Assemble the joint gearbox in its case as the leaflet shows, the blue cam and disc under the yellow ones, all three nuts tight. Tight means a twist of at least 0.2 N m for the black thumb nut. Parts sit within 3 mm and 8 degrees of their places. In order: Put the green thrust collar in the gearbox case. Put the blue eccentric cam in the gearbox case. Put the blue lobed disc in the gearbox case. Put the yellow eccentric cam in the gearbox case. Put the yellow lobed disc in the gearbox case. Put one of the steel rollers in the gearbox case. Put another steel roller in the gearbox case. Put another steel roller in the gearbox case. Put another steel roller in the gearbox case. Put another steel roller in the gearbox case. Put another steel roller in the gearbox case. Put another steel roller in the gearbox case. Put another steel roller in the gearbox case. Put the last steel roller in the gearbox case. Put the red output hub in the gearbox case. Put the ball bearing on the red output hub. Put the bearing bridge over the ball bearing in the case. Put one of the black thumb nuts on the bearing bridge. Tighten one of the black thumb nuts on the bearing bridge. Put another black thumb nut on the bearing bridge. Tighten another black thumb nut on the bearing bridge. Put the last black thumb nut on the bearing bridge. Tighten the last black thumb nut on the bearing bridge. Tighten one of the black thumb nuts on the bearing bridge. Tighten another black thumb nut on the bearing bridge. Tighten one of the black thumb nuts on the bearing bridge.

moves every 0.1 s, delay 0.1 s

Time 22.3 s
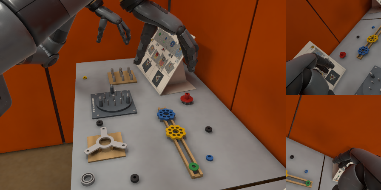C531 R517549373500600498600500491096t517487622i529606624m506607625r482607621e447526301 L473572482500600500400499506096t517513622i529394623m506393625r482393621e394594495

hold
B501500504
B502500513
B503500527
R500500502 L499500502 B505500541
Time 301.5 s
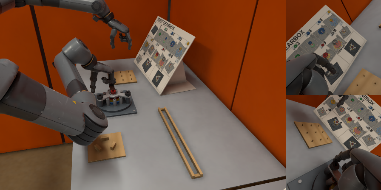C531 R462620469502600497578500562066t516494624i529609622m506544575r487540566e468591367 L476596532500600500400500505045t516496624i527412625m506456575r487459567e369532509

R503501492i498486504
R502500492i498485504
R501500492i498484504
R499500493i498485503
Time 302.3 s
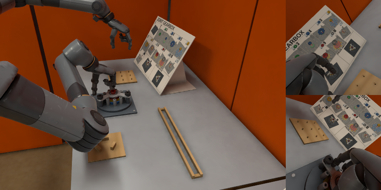C531 R464620464502600497579500561058t516494623i528592626m506544575r487540566e469593363 L477596532500600500400500505045t516496624i527412625m506456575r487459567e369532509

R495500497i500501500
R496500498i500503500
R495500500i500504500
R494500502i500504499
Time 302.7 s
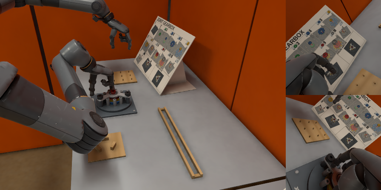C531 R461620463502600497579501562059t516494623i528593626m506544575r487540566e468593363 L476596532500600500400500505045t516496624i527412625m506456575r487459567e369532509

R494500503i500504499
R494500504i500504499
R495500505i500506499 L500500500
R495500507i501507499
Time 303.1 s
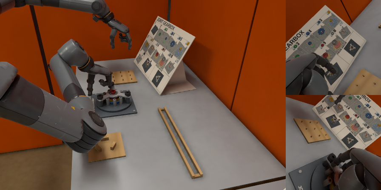C531 R459620464502600497579501561059t516494623i528594626m506544575r487540566e467593365 L476596532500600501400500505045t516496624i527412625m506456575r487459567e369532509

R496500507
R498500507i501509498
R499500507i501510497
R499500508i501512497
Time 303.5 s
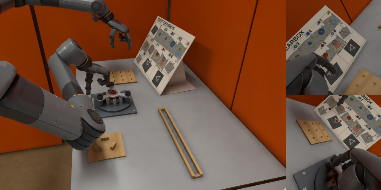C531 R457620466502600496579501561059t516494623i528593626m506544575r487540566e466593367 L476596532500600501400500505045t516496624i527412625m506456575r487459567e369532509

R500500508i501513497
R502500507i501514496
R506500506i501514496
R507500506
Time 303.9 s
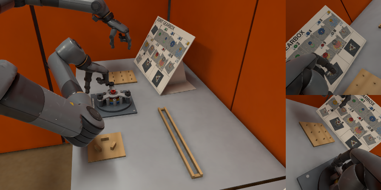C531 R456620469501600496578501562060t516494623i528597625m506544575r487540566e466593369 L476596532500600500400500505045t516496624i527412625m506456575r487459567e369532509

R509500503i501512497
R510500500 L502500499
R510500499i500504498
R509500498i500499500
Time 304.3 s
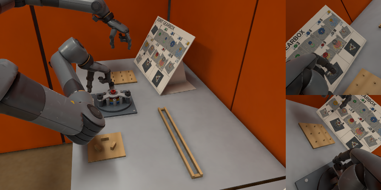C531 R458620470501600497578501563066t516494623i529609622m506544575r487540566e466592369 L476596532500600500400500505045t516496624i527412625m506456575r487459567e369532509

R508501496i499496501
R507501496i499494502 L499499500
R506500495i499492502
R506500494i499490503
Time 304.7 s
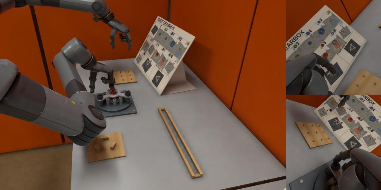C531 R461620470502600497578501562066t516494624i529609622m506544575r487540566e467592368 L477596532500600500400500505045t516496624i527412625m506456575r487459567e369532509

R505501493i499488503
R503500493i499487504e505499495
R502500492i498486504
R501500492i498485504
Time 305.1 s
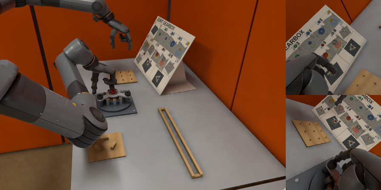C531 R463620468502600497579501562065t516494624i529607622m506544575r487540566e468592366 L477596532500600500400500505045t516496624i527412625m506456575r487459567e369532509

R499500493i498485503
R498500493i498486503
R497499494i499488502 L499500500
R496499495
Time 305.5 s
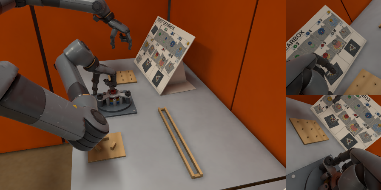C531 R464620465502600497579500561059t516494624i528595626m506544575r487540566e469592363 L477596532500600500400500505045t516496624i527412625m506456575r487459567e369532509

R495500496i499494501 L499500500
R495500497i500498500
R497500498i500501500 L501500499
R498500499i500502500
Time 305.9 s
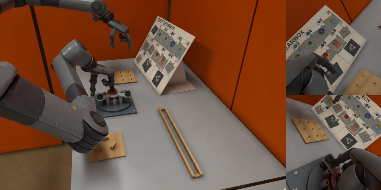C531 R462619463502600497579500562058t516494623i528591626m506544575r487540566e469593363 L476596532500600500400500505045t516496624i527412625m506456575r487459567e369532509

Ri500503500
Ri500504499
Ri500504499
R499500498i500504499
R498500493i500504499
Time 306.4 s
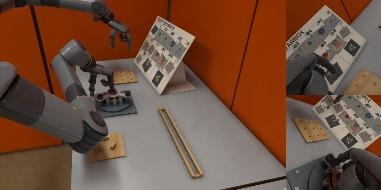C531 R461620463502600497579501562060t516494623i528595626m506544575r487540566e469593363 L477596532500600500400500505045t516496624i527412625m506456575r487459567e369532509

R497497492
R498494496
R500489500500497500500
R501484502500493500500
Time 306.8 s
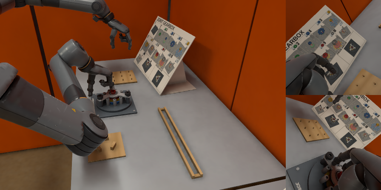C531 R461618461502600497578501562061t516494623i528599625m506544575r487540566e469593362 L477596532500600500400500505045t516496624i527412625m506456575r487459567e369532509

R503485504500488500500
R503491506500483500500
R504496508500478500500 L500499500
R504499509500475500500
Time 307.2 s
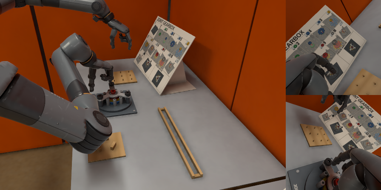C531 R461613463502600497567501574061t516494623i528599625m506544575r487540566e472591361 L477596532500600500400500505045t516496624i527412625m506456575r487459567e369532509

R504499510500473500500e515486493
R505500510500473501500e515485494
R505500509500473501500
R505500509501473500500
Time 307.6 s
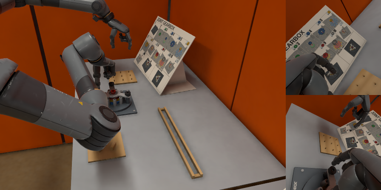C531 R463613466503600497533501594061t516494623i528599625m506544575r487540566e478585358 L477596532500600500400500505045t516496624i527412625m506456575r487459567e369532509

R505499510501473500500
R505500510500473501500
R505500510500473501500
R505500510500474500500
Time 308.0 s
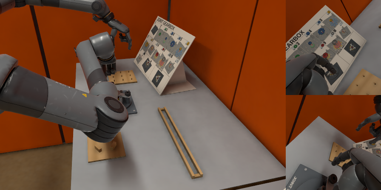C531 R465613471504600499487501599061t516494623i528599625m506544575r487540566e484577360 L477596532500600500400500505045t516496624i527412625m506456575r487459567e369532509

R504499509500474500500
R503499509501474501500
R503500508501478501500
R503501506500483500500
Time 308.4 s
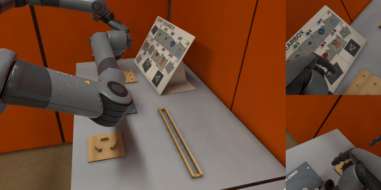C531 R467613474503600501451501587061t516494623i528599625m506544575r487540566e485571367 L477596532500600501400500505045t516496624i527412625m506456575r487459567e369532509

R502504504500488500500
R501507502500494500500
R501506500
hold
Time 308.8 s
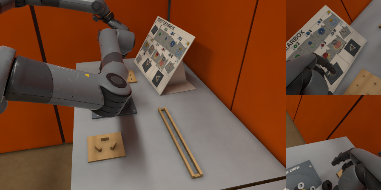C531 R468615476503600502438501579061t516494623i528599625m506544575r487540566e484570370 L477596532500600500400500505045t516496624i527412625m506456575r487459567e369532509

R500501500500500500500
hold
hold
Rm500500501
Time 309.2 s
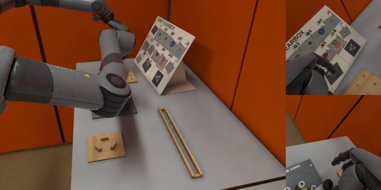C531 R468615476503600502438501579061t516494623i528599625m506544575r487540566e484571370 L477596532500600500400500505045t516496624i527412625m506456575r487459567e369532509

Rt500498500i500502500m500501512
Rt500496499i500505499m500515534
Rt501495499i501506499m500537545
Rt501495499i501505499m500557535
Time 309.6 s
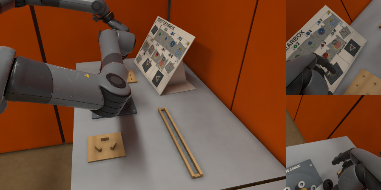C531 R468615476503600502438501579074t516490623i529604624m506557609r487540566e484571370 L477596532500600500400500505045t516496624i527412625m506456575r487459567e369532509

Rm500542516
Rm500526502
Rm500512499
hold
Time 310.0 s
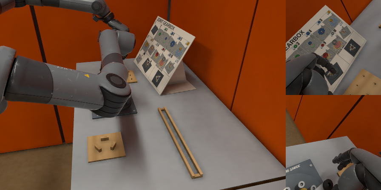C531 R468615476503600502438501579096t517487622i529606623m506603625r487540566e484571370 L477596532500600500400500505045t516496624i527412625m506456575r487459567e369532509

R500498500500499500500t500506502i499495502m500493500
R501496500500497501500t500512502i499489501m500488500
R501495500500496501500t500517501i499489501m500488500
Ri499489500m500489500
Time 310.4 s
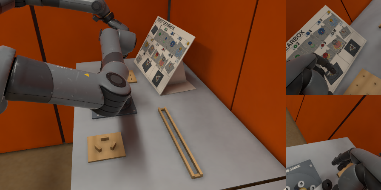C531 R468614476502600502436500577080t517499624i528596625m506595625r487540566e484570371 L477596532500600500400500505045t516496624i527412625m506456575r487459567e369532509

Rt499509500i499489500m500488500
Rt499510500i499489500m500488500
Rt500514500i499490500m500488500
R500501500i499489500m500488500
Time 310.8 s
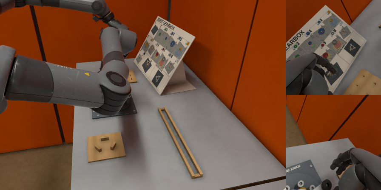C531 R468614476502600502435500576053t517512624i527583625m506580625r487540566e484570371 L477596532500600500400500505045t516496624i527412625m506456575r487459567e369532509

R500505500t500509500i499489500m500495500
R499511499t500502500i500495500m500496500
R499513499t500502500i500497500
R500512500i500497499m500497499
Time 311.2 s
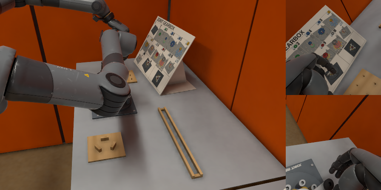C531 R468617476502600502435500576037t517520624i526574625m506573625r487540566e483571371 L477596532500600500400500505045t516496624i527412625m506456575r487459567e369532509

R501508500t501509499i499493499m500494499r500500498
Rt500502500i500499500m500499500r500500501
Rt500499500i500502500m500502500r500500501
hold
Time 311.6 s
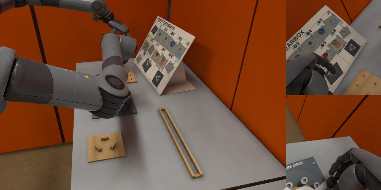C531 R468620476502600502435500576031t517523623i526571625m506571624r487540567e483572371 L477596532500600500400500505045t516496624i527412625m506456575r487459567e369532509

hold
Rt500505500i500496500m500496500
Rt500505500
Rt500505500
Rt500504500i500496500m500496500
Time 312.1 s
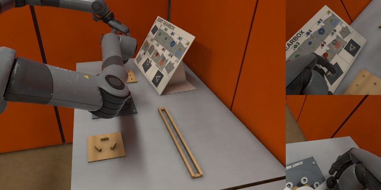C531 R468619476502600502435500576027t517526624i525568624m506569624r487540567e483572371 L477596532500600500400500505045t516496624i527412625m506456575r487459567e369532509

Rt500504500i500496500m500496500
Rt500504500i500496500m500496500
Rt500499500i500496500m500496500
Rt500501500i500501500m500501500
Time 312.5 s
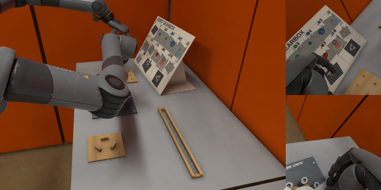C531 R468619476502600502435500576020t517528624i525564625m506564625r487540567e483572371 L477596532500600500400500505045t516496624i527412625m506456575r487459567e369532509

Rt501515496i500494498m500494498r500500498
Rt503531488i499487495m500488494r500500497
Rt505539481i498481493m500482491
Rt505537482r500500497
R499499501499504501500i498480492m500482491r500500497
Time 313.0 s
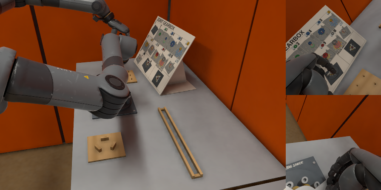C531 R468620476502600502435500576015t517532623i525563624m506563624r487540564e483572371 L477596532500600500400500505045t516496624i527412625m506456575r487459567e369532509

R500499501499511501500r500500497
R500499501500517500500i498481493m500482492r500500497
R500499501500519500500
R500499501500519500500t507537482r500501497
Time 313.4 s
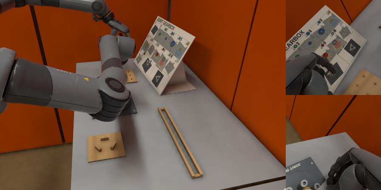C531 R468620476502600500450501587015t515532623i525563624m506563624r487540560e483574368 L477596532500600500400500505045t516496624i527412625m506456575r487459567e369532509

R500499501500519500500
R501499501501520500500
R501499501501520500500t509537482r500501499
R501499501500519500500
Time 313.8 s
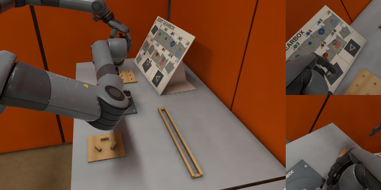C531 R468619476501600500473500596015t514532623i525562624m506563624r487541558e483577365 L476596532500600500400500505045t516496624i527412625m506456575r487459567e369532509

R501499501500519500500
R501499501500520499500
R501499501500520499500
R502499501500517500500
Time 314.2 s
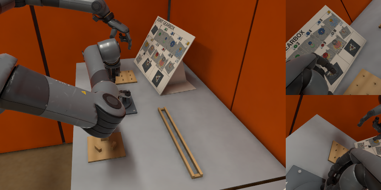C531 R467619477501600500505500600015t514531623i525561624m506564624r487542557e479582363 L476596532500600500400500505045t516496624i527412625m506456575r487459567e369532509

R502499501500512500500
R503499501500508499500t511537481m500481490r500501499
R503499500500507499500
R503499500500507500500e500500502
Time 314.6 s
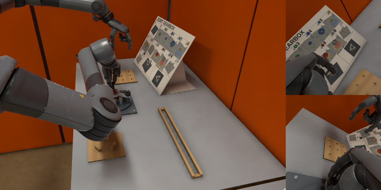C531 R467619477501600500520500598015t513531623i525561624m506564624r486543557e477584364 L476596532500600500400500505045t516496624i527412625m506456575r487459567e369532509

R503499500500507500500t513538481i499484493
R503499500500507499500
R503499500499508499500
R503499500499508500500
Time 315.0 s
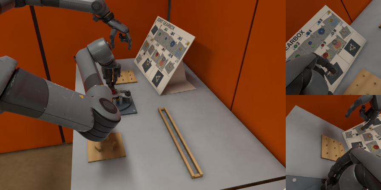C531 R467619477501600500529500596015t515531623i525561624m506564624r486543556e477585365 L476596532500600500400500505045t516496624i527412625m506456575r487459567e369532509

R503499500500508500500
R500500500500500500500
hold
R502500499t507536482i499485494m500480490
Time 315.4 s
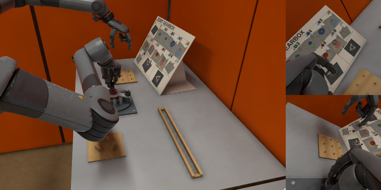C531 R467620477501600499534500594013t519533623i525560623m506564624r486543556e476585365 L476596532500600500400500505045t516496624i527412625m506456575r487459567e369532509

hold
Rt503534483
Rt502531486i499486495m500482492
Rt501515495i499494498m500492497
Rt501500500i500501500m500499500
Rt501499500m500501500
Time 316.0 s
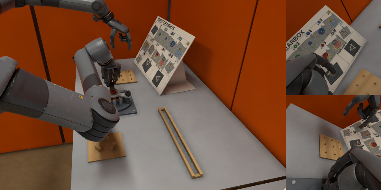C531 R467620477501600499533500595014t521532623i525561624m506565624r486543556e476585365 L477596532500600500400500505045t516496624i527412625m506456575r487459567e369532509

Rt501499500i500501500m500501500
Rt500499500i500502500m500502500
Rt500497500i500503500m500503500
Rt497490500i501510500m500508500r500498504
Rt496491500i501511500m500506500r500497506
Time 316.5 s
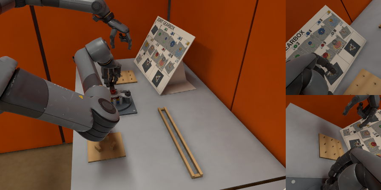C531 R467620477501600499533500594021t522529623i525565624m506568624r486543556e476585365 L477596532500600500400500505045t516496624i527412625m506456575r487459567e369532509

Rt496494500i501507500m500503500r500498507
Ri500501501r500500506
R499497500500499500500r500500504
R499493499t499500500
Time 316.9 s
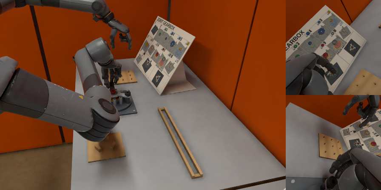C531 R467620477501600499533501594036t518521623i526573625m506573624r487541565e476585365 L477596532500600500400500505045t516496624i527412625m506456575r487459567e369532509

R499487495500495500500r500500501
R498483491500491500500r500500501
R496484486500485500500
R495490481500480500500
